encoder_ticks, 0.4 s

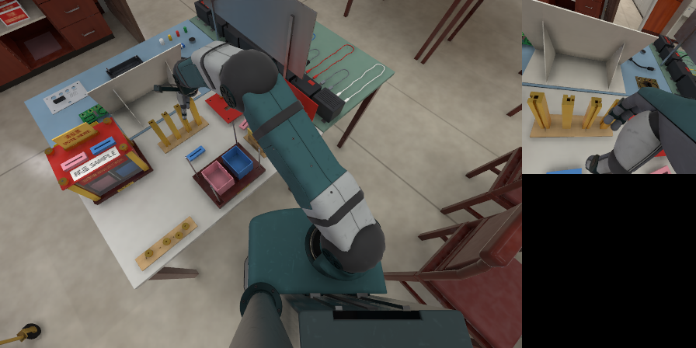R joints -39 55 73 25 36, 572 463 1029, -28 22 -93, 95 18 -24, 52, tips 15 14 124, 21 80 125, 4 80 125. Torso joints 788. Base. Head 0 66. Camera -1 173 1717, 41 0 -91, 0 -100 0
1599,2672,2882,2334,2452,52,15,14,124,21,80,125,4,80,125,788,0,0,2048,2047,2798

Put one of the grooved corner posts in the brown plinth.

1586,2777,2687,2334,2135,52,16,13,124,21,81,125,4,80,125,788,0,0,2048,2047,2798
